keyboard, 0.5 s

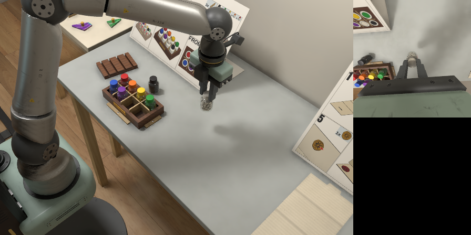R 94 684 666, 0 100 0, 68 0 -74, 23. Base. Camera 1624, 1 76 64, 100 -1 0

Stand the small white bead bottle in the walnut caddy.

> a116 w27 x23
